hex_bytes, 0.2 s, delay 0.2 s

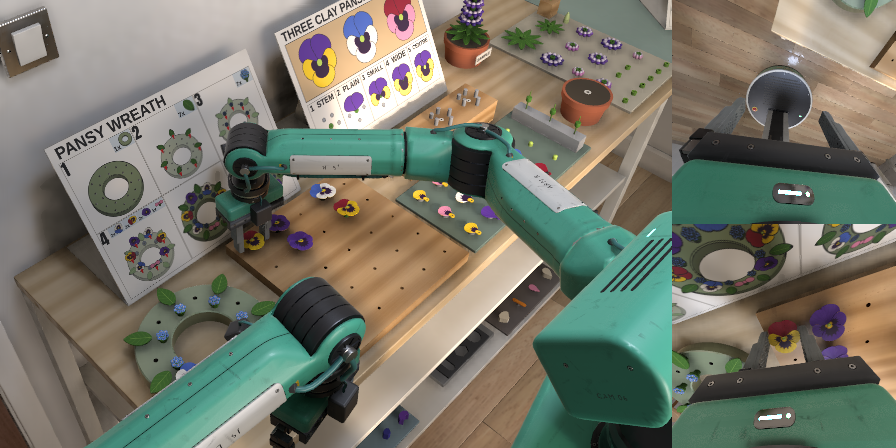R -112 970 890, -1 100 0, 79 1 62, 44. L 9 787 420, 1 100 -1, 53 0 85, 110. Base. Camera 1019, 3 72 69, 100 -4 0

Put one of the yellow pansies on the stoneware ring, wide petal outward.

80680A7B4800800800B13800800800800800800000800800800
